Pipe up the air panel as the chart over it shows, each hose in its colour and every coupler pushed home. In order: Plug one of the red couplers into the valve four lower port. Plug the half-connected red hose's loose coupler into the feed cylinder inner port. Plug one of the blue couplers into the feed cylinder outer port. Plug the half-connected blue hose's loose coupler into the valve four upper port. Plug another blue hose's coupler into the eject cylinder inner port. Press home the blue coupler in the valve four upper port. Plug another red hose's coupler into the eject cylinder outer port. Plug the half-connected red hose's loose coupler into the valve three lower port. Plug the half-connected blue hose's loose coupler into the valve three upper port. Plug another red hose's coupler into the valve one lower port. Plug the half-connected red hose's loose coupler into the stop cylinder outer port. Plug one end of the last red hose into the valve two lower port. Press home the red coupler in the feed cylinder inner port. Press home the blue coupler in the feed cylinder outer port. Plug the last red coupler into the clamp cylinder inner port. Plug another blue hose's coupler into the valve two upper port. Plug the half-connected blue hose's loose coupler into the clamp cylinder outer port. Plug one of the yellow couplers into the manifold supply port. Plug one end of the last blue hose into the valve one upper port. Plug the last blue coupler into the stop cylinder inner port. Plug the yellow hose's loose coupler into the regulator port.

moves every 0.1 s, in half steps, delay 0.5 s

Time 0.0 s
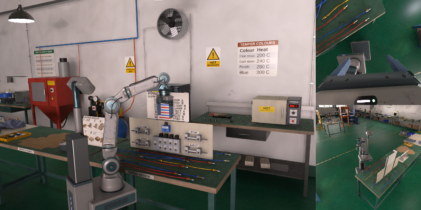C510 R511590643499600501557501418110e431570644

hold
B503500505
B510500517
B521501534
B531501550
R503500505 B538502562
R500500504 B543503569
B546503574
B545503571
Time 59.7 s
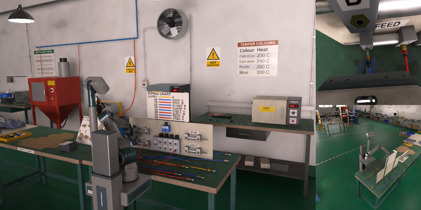C510 R443696840524587543586501448014e400609741

R510500515
R511500517e502512512
R509500516
R511500517
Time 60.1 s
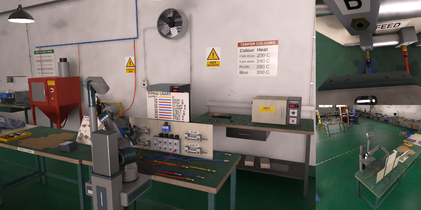C510 R444696840525587542585501448014e400609741

R514500520
R514500520
R511500517
R510500515
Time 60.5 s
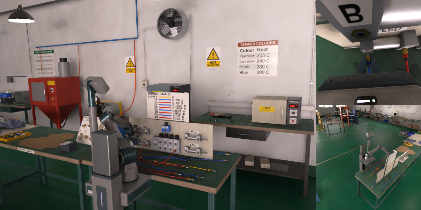C510 R445696843524588542586501448014e401611743

R510500515
hold
R507500515
hold
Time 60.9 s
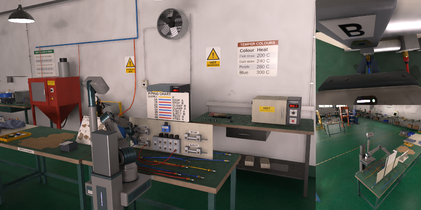C510 R446696844524588542586501448014e402612745

hold
hold
R504500507
R501500502
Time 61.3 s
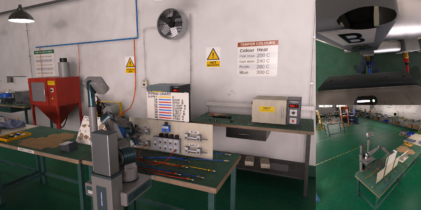C510 R446696845524588541586501448014e403613746

R497500497
R495500494
R496500493
R498500491
R496500493
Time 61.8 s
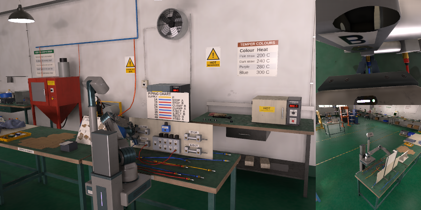C510 R447696845524588541586501448014e403613746

hold
R495500491
hold
R495500491498500501517
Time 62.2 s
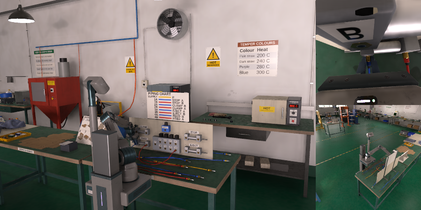C510 R447696845524587543586502448014e402612745

R498500494
R501496502
R507500505
hold
R504500499
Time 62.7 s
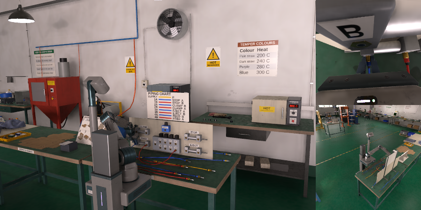C510 R446696845525587543586502448014e402612744

hold
hold
hold
hold
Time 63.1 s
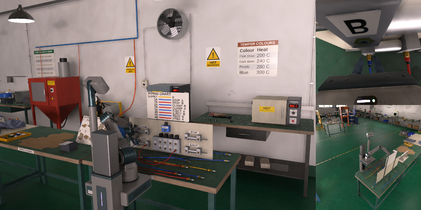C510 R446696845524587543586502449031e402612744

hold
hold
R499500498
hold
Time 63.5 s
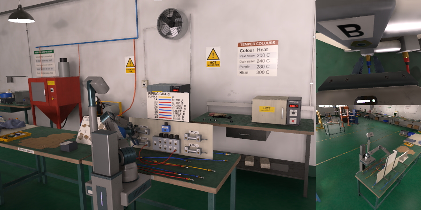C510 R446696845524587543586502449031e402612745

R497500500
hold
hold
R499488496
R497474487
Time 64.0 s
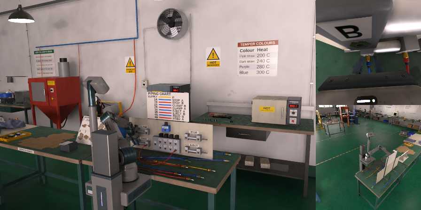C510 R446696845524587543586502448031e402612745

R498456473500502500500
R500444460500504500500
R508440441500506500500
R515442425500510500500
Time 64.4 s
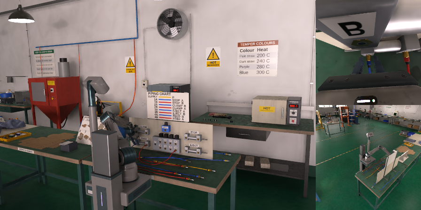C510 R446696845524587543586502448031e402612745

R528452416499512498500
R543462414499514498505e494458440
R553474414500516500500
R558480414500518500500
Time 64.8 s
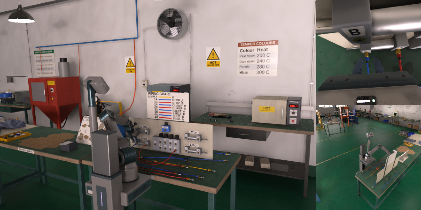C510 R446688840525587543585502447031e401606739

R567484415499522498500
R571486419499524498500
R576490425499526498500e500490482
R581492432500530500500
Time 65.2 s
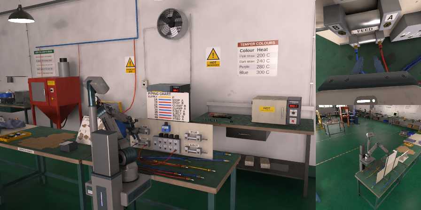C510 R451678823528587541581501441036e400595726

R579496438498532501500
R579496441498532501500
R583498443499534498500
R586498443499536498505
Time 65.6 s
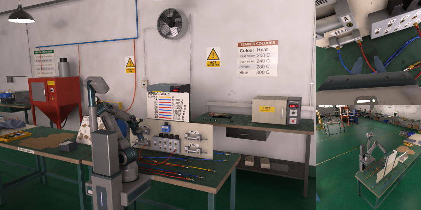C510 R464674806534587536571501430036e402589716

R587500445499536498500e510518539
R589502448500536500500
R591506449500536500500
R589508451500536500500
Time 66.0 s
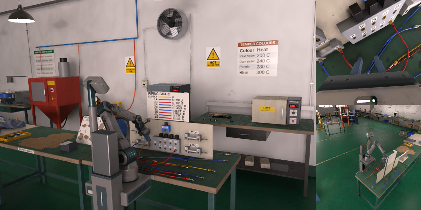C510 R480673792540587528554502416036e403588716

R588508452499534498500
R586508453499534498500
R587510458500536500503e545534562
R588514462500536500500
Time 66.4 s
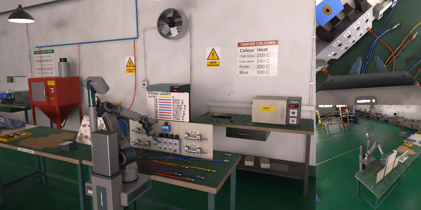C510 R498673781546587516531501405041e405591723

R588522465500536500496
R590528463499534498500
R590538471500534500500
R587548482500532500500
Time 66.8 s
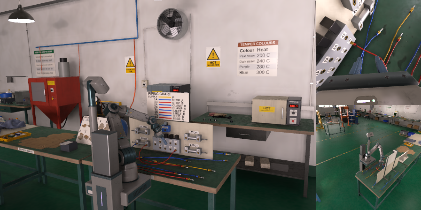C510 R517675771549587504506501400041e414594734

R576564491500526500500
R561576495500522500500
R541574496502514499500
R524564498502508499500e529546525
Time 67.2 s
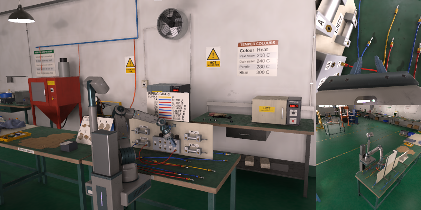C510 R536679763548587491480501402038e426603747

R509546498
R503532500499502498500
R500516500
R500506500500500500500
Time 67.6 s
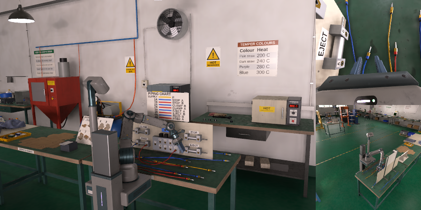C510 R552692761545587481461500408038e443615758

hold
hold
hold
R499512498
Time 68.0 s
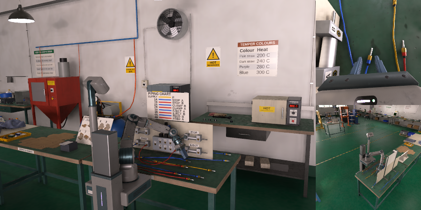C510 R555703760545587479457500410038e447623762

R500522497
R502530499
R503528497
R500518497
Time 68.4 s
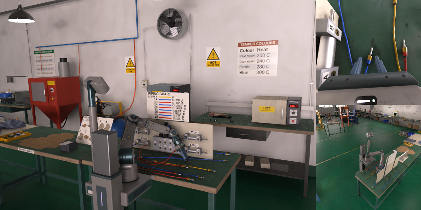C510 R555703760545587479457500410038e447623762

hold
R500502500
R500502500500500500462
hold
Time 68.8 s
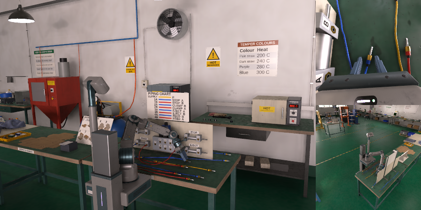C510 R555708760545587479457500410038e448625763

hold
hold
hold
hold
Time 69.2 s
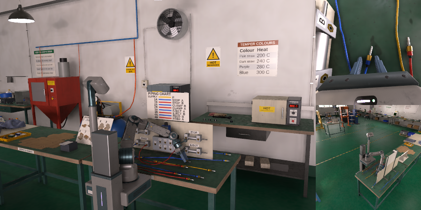C510 R555709760545587479457501410036e449625763

R499490498500498500500
R497474497
R495454494500492500500
R489444491500486500500
R480442483500476500500
R471446472500468500500
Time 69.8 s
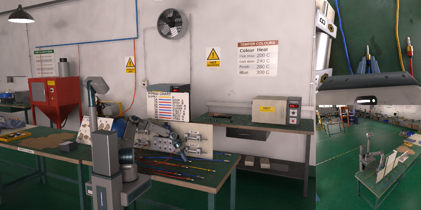C510 R555709760545587479457501410014e449625763

R467456467500466500500
R467466467500464500500
R467476470498464501500
R465480472500464500500
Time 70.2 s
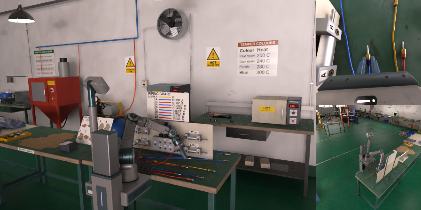C510 R554701759546587482462501408014e446618760

R466482479500464500500
R466482484500464500500
R468484490498462501500
R468484493501462502500
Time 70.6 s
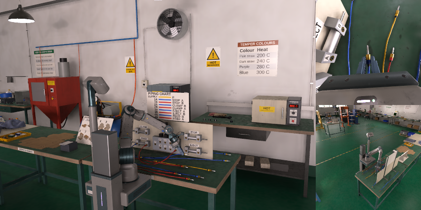C510 R548692753550587494486501401014e442600747

R469484497501464502500
R469484503500464500500
R468486514500464500500
R467486520500464500500
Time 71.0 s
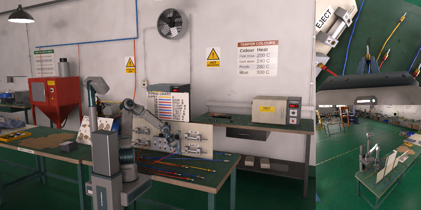C510 R541688748550587507512501401014e443585729

R468490524501464502500
R467492533501462502500
R470494539500462500500
R472494545500462500500
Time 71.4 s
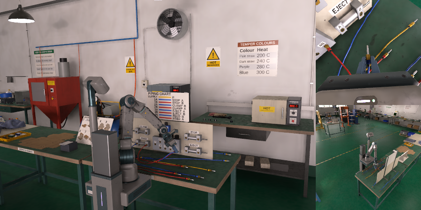C510 R534685747546587520538501408014e447576711

R477496553500464500500
R488498563500464500500
R502504577501468502500e521516550
R518508587501474502500
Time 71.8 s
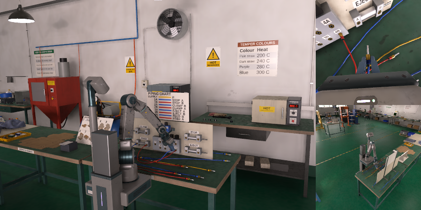C510 R527683752539587532561501421014e450572699

R527508579500484500500
R529506562500492500500
R521504540
R512504527
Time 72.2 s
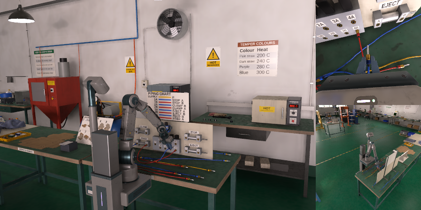C510 R523682763529587540580501440014e454573699

hold
hold
hold
hold
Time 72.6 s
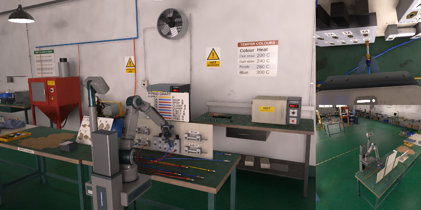C510 R528683779523587544587501451014e459578713

hold
hold
R502500499
hold
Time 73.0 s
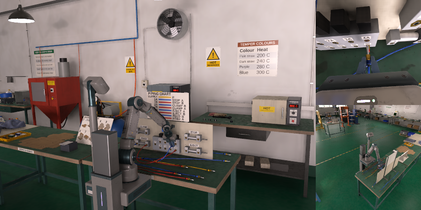C510 R529684782523587544587502451014e460579715

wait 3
R502500506499500498500
R502500512
R503500513
R503500510
R504502507
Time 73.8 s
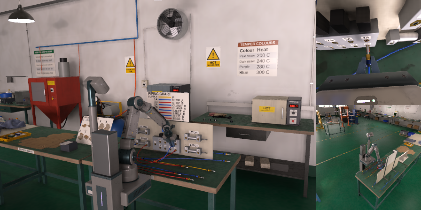C510 R529684782523587544587502451014e460579715

R504502507
R505500506
R505498506
R502500506
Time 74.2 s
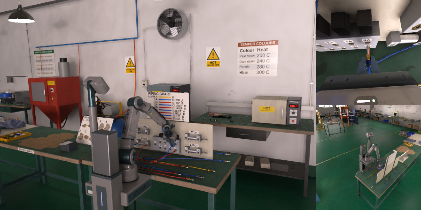C510 R530684784524587543587501451014e460580717

R501500507
R502500509
R504500507
R505502509
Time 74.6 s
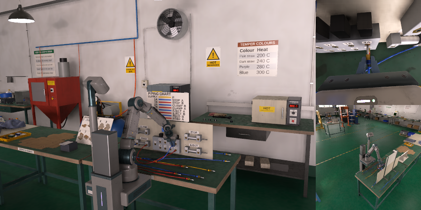C510 R531684785524587543587501451014e460581718

R502502509
R502502506
hold
hold
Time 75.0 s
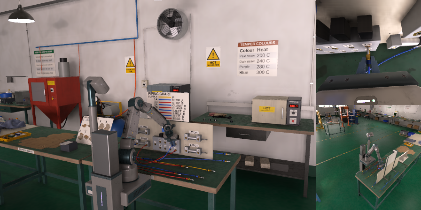C510 R532684787524587543587501451014e461581719

R503500510
R507500515
R510500521
R510500521
R510500521
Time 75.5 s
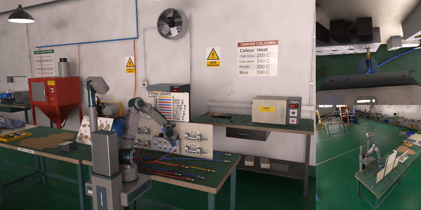C510 R532685788524587543587501451014e461582721

R511500522
R511500522
R508500519
R507500518
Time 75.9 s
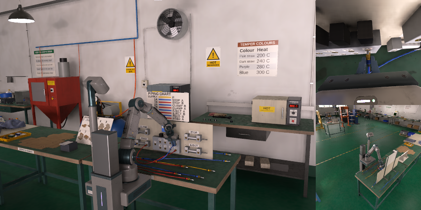C510 R533684790524587543587501451014e461583722

R506500516
R504500515
R504500515
hold
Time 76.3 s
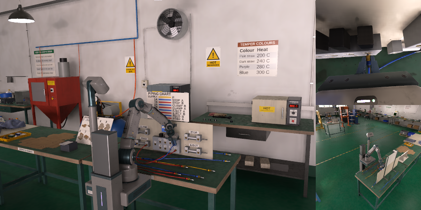C510 R534684792523588542587501451014e462584725

hold
R502500509
R500500503
R499500498
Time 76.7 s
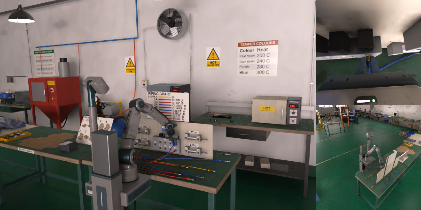C510 R535684793523588542587501451014e462585726

R496500495
R495500494
hold
R495498491
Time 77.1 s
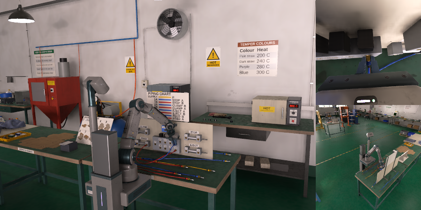C510 R535684793523587542587500451014e462585726

hold
hold
R495500494
R495500494500500500517
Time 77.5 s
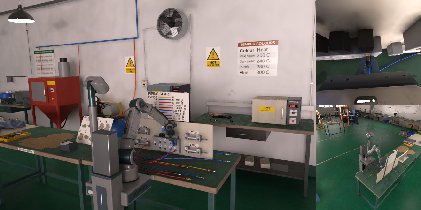C510 R535684793524587544587500451014e462584724

R496500495
R497500497
R501498502
R501500502
hold
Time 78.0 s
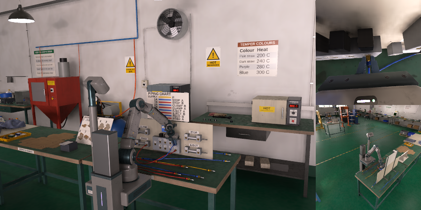C510 R535684793524586544587500451014e462584724

R502500499
hold
hold
R499488493
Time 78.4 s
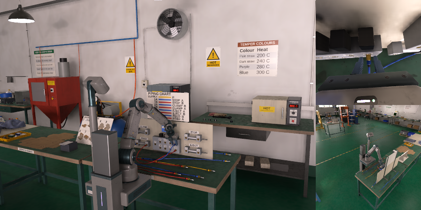C510 R535684792524586544587500451031e462584724

R499474483
R501456467500504500500
R510446453500506500505
R525448434500510500500
R541460418500514500500
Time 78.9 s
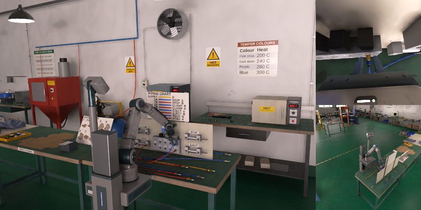C510 R535684792524587544587500451031e462584724

R553474414498518501500
R562484416500520500503e509494482
R568494419500520500500
R573502422500520500503
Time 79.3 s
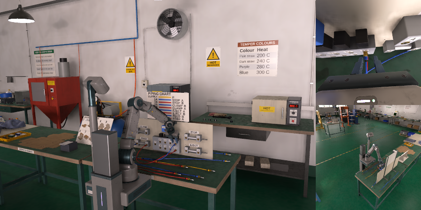C510 R535676786525586543586500449036e459580717

R579504423500522500500
R583506427500522500500
R586506435500522500500
R590508442499522498506
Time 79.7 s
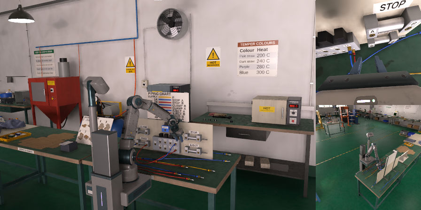C510 R546670769530586540579501439039e460577710

R595510454499524498500e552534534
R600512463500524500500
R603516476500522500500
R608518485502522499500
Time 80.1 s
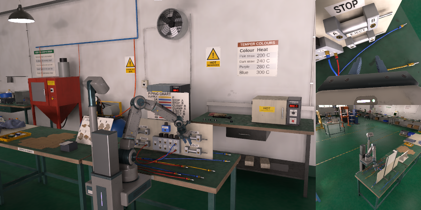C510 R561670753536586536569501428042e466578710

R607522493502522499500
R604526499500520500506e573576540
R603530502499520498500
R604532509500520497497
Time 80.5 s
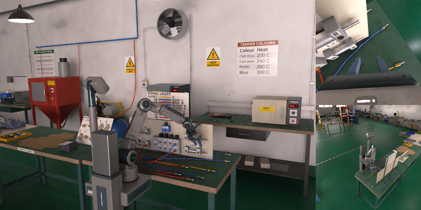C510 R581672743541587529556501417048e478585716

R601534517500518497500
R594540528502514499500
R577552542502510499507
R563564546502506499500
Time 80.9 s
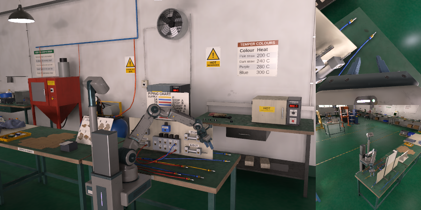C510 R603677741544587522543501410054e494599724

R541566539
R522564523
R509548511
R502532506
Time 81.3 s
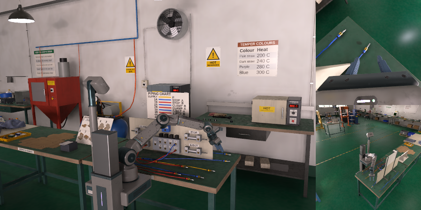C510 R624684744547587516531501405054e510619728

R500516503
hold
hold
hold
